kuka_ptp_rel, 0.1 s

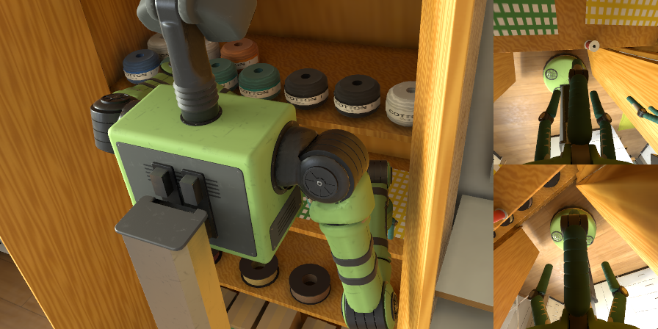R joints -9 14 -9 126 13 -114 16, 308 -213 120, 0 0 -100, 0 -100 0, 102. L joints 76 20 -107 110 -119 67 -56, 383 -9 162, 12 -14 -98, 44 -88 18, 62. Torso joints 945. Camera -535 -449 1073, 67 43 -61, 45 -88 -13

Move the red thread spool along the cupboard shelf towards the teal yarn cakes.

L: PTP_REL {A1 -1.96, A2 -2.11, A3 0.06, A4 -3.43, A5 -2.28, A6 -1.02, A7 2.30}
L: GRIP(62.0)
